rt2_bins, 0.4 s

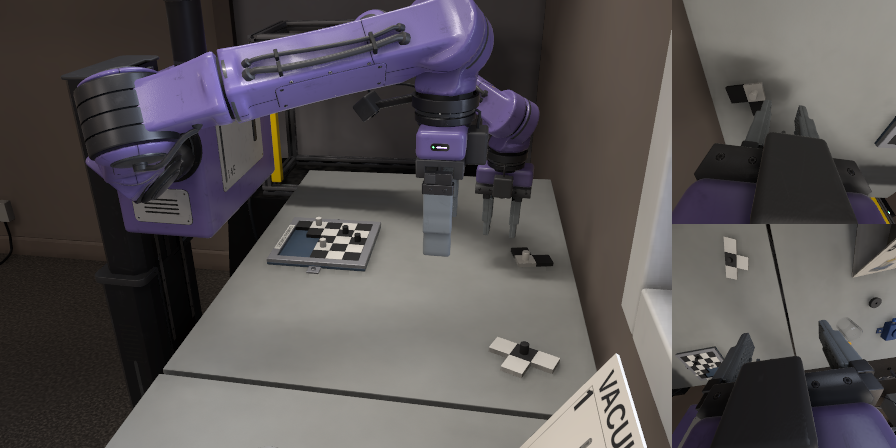R 527 -369 1117, 0 0 -100, 0 -100 0, 94. L 602 48 920, -2 0 -100, -100 7 2, 36. Base. Camera 577 -1015 1423, -24 87 -43, 97 24 -4

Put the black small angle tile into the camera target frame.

0 128 128 128 128 128 128 0 154 130 114 128 128 128 158 128 128 128
